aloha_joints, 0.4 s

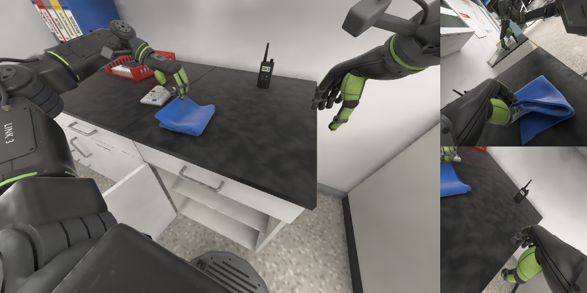R joints 115 34 -76 105 -92 87 -128, 450 -58 1014, 0 1 -100, 93 38 1, 62, tips 15 8 124, 21 85 126, 4 85 125, -13 86 122, -27 88 109. L joints -56 117 62 64 156 -90 -78, 475 370 956, 5 -29 -96, -16 94 -30, 0, tips 17 -43 122, 21 -59 126, 4 -57 125, -13 -51 122, -28 -53 109. Torso joints 223. Camera 95 36 1195, 64 30 -71, 42 -91 0
[-0.970, 2.036, 1.074, 1.112, 2.714, -1.567, -1.370, 0.00, 0.017, -0.043, 0.122, 0.021, -0.059, 0.126, 0.004, -0.057, 0.125, -0.013, -0.051, 0.122, -0.028, -0.053, 0.109, 2.007, 0.586, -1.333, 1.829, -1.600, 1.521, -2.229, 0.65, 0.015, 0.008, 0.124, 0.021, 0.085, 0.126, 0.004, 0.085, 0.125, -0.013, 0.086, 0.122, -0.027, 0.088, 0.109, 0.223]

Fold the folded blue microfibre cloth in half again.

[-0.990, 2.019, 1.068, 1.100, 2.712, -1.575, -1.404, 0.00, 0.018, -0.064, 0.112, 0.020, -0.041, 0.119, 0.004, -0.049, 0.122, -0.013, -0.051, 0.121, -0.028, -0.053, 0.109, 2.007, 0.585, -1.333, 1.829, -1.600, 1.521, -2.228, 0.65, 0.015, 0.008, 0.124, 0.021, 0.085, 0.126, 0.004, 0.085, 0.125, -0.013, 0.087, 0.122, -0.027, 0.088, 0.110, 0.223]
